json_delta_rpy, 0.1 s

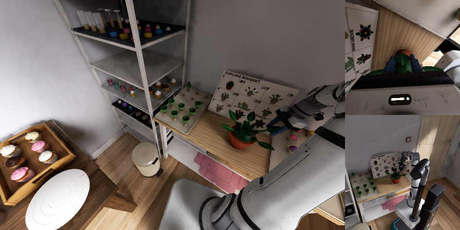R 505 -188 150, -7 24 -97, -97 -26 1, 41. Base. Camera -2 177 641, 64 23 -74, 34 -94 0

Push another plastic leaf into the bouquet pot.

{"arm": {"position": {"x": -1.3, "y": 2.9, "z": -1.5}, "grip": 0.28}}
